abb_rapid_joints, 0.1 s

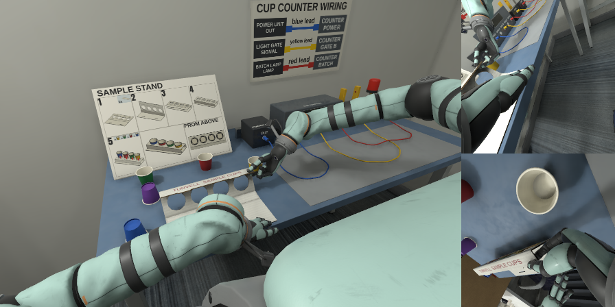R joints 81 53 -88 81 -46 60 -101, 521 -52 71, -15 99 1, -10 0 -99, 0, tips 13 35 104, 14 44 105, 6 38 52. L joints 47 45 -62 135 59 -85 71, 329 31 -4, -11 -5 -99, -69 72 4, 25, tips 46 -87 62, 22 -120 81, 3 -129 85. Torso joints 212. Base. Camera 53 185 444, 80 -31 -51, -38 -93 -4
T_ROB_R: MoveAbsJ [81.1,52.8,-88.0,80.5,-45.7,59.7,-100.9], vmax, fine, tool0;
T_ROB_R: g_MoveTo 0.0;
T_ROB_R: Set_thumb [13.3,34.9,104.0];
T_ROB_R: Set_index [14.2,44.2,104.8];
T_ROB_R: Set_middle [5.5,37.9,52.4];
T_ROB_L: MoveAbsJ [47.1,44.7,-62.3,134.7,58.9,-84.6,71.3], vmax, fine, tool0;
T_ROB_L: g_MoveTo 24.6;
T_ROB_L: Set_thumb [46.5,-87.4,62.5];
T_ROB_L: Set_index [22.2,-120.3,81.2];
T_ROB_L: Set_middle [3.5,-128.8,85.4];
Set_torso [212.2];
Set_base [0.0,0.0,0.0];

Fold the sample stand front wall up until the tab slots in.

T_ROB_R: MoveAbsJ [79.9,53.9,-86.9,83.2,-47.5,54.4,-103.3], vmax, fine, tool0;
T_ROB_R: Set_thumb [15.8,59.7,91.2];
T_ROB_R: Set_index [18.4,22.0,92.2];
T_ROB_R: Set_middle [5.5,37.9,52.2];
T_ROB_L: MoveAbsJ [47.9,44.3,-62.8,133.4,61.1,-85.7,71.9], vmax, fine, tool0;
T_ROB_L: g_MoveTo 9.8;
T_ROB_L: Set_thumb [46.7,-87.8,62.7];
T_ROB_L: Set_index [22.1,-120.3,81.2];
T_ROB_L: Set_middle [-0.4,-117.7,96.4];
